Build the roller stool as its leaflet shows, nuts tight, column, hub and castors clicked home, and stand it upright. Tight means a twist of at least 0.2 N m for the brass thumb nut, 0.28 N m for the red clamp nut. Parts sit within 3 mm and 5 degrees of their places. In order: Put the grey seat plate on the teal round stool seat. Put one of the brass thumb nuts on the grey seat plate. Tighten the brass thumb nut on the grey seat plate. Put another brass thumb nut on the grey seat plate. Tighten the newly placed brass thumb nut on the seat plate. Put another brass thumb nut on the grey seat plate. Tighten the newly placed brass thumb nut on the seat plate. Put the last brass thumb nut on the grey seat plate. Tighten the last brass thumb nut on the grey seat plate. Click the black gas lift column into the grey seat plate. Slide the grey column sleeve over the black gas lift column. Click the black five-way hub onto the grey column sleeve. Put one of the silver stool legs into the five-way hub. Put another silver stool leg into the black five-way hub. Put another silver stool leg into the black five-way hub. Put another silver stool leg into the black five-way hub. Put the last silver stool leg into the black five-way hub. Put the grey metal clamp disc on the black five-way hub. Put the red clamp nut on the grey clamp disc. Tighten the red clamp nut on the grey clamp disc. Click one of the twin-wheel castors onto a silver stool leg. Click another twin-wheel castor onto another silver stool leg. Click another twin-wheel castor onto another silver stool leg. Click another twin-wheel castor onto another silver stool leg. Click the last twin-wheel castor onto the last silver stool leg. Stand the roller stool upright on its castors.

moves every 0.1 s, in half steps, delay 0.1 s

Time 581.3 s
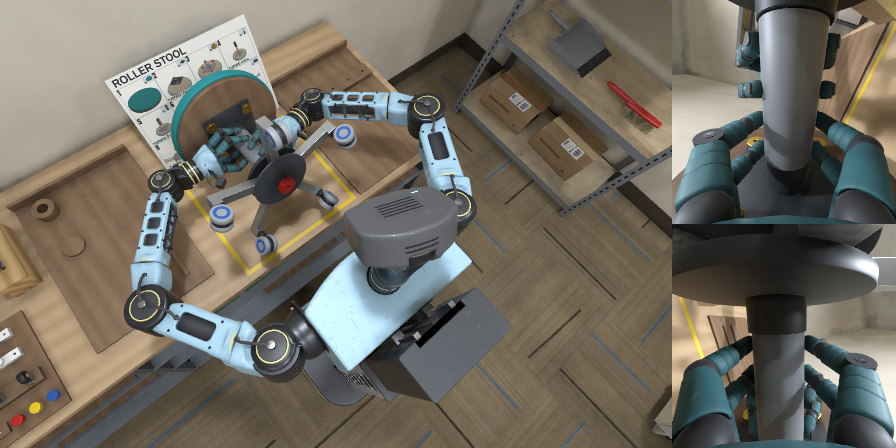C569 R471712375439497421490401512045t518464630i519525630m481525630r481465631e577694396 L459714387578501562509599487045t518535631i519475631m481474631r481535631e427704275

R504472494535502529500 L502448495538498526500
R504470494535502529500 L503446492538500526500
R505470496533500530500 L505444491538500526500
R505470496533500530500 L507444491538500526500
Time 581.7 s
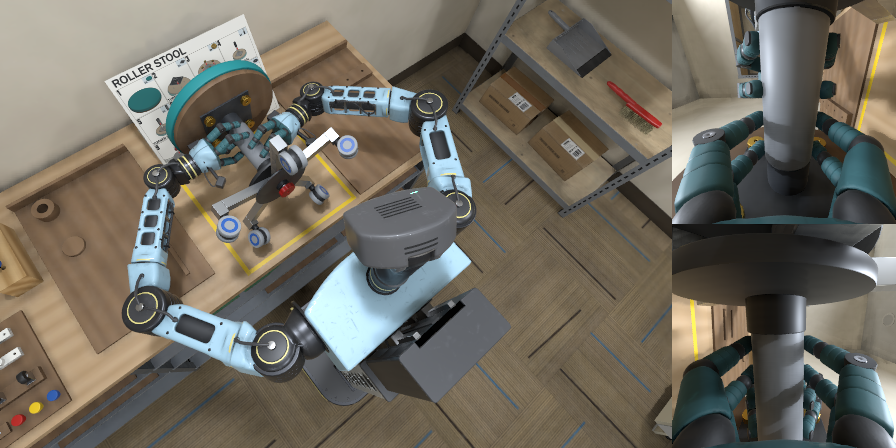C569 R471710375439503421505400493045t518464631i519525630m481525630r481465631e578692397 L459709387578501563494600505045t518536631i519475631m481474631r481535631e426703275

R506468498533500530500 L507442491538500526500
R505466496533500530500 L507442491538502526500e501488508
R505466496533500530500 L508442488538502526500e500488506
R505468496533500530500 L509444486538500526500e500490504
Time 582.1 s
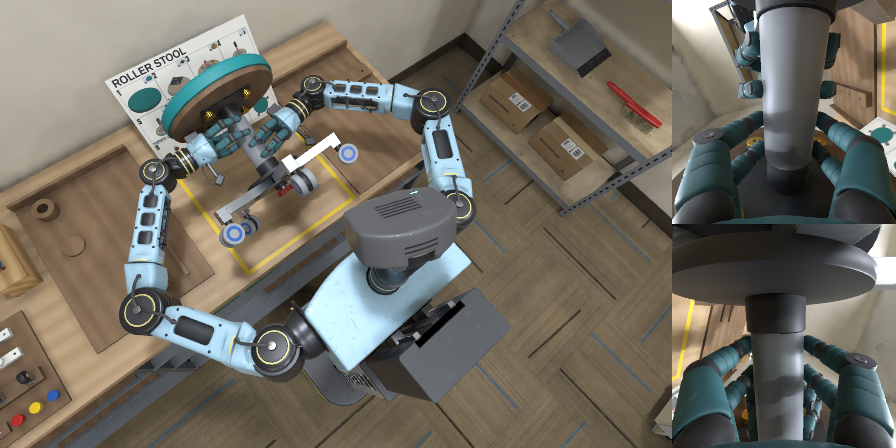C569 R470707376438509422521406472045t518464631i519524630m481525630r481465631e579690397 L459701387578501563477594526045t519536631i519475631m481474631r481535631e426701274

R503468497533500530500 L509446486538500526500e501496502
R504472499533500530500 L509450486538500526500e501498504
R504478499535500529500 L509458486538502526500e502500506
R504486499535498529500 L511466485538502526500e502502506
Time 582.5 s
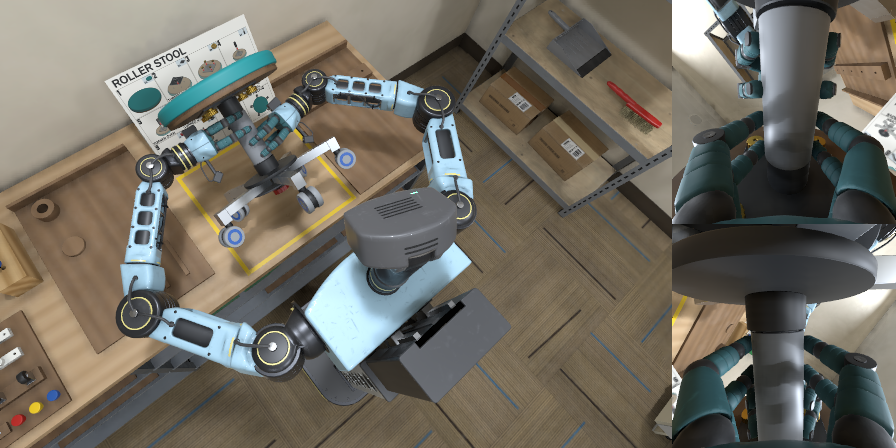C569 R470704376436514425536419454045t519464631i519525630m481525630r481465631e580689397 L460694386578501563462581545045t519536631i519475631m481474631r481535631e425700273

R504492499535498529500 L512474482538502526500e501506504
R504498499533498530500 L512482482538502526500e503510501
R502504499533500530500 L512488480539502528500
R502510499535500529500 L514496481539502528500
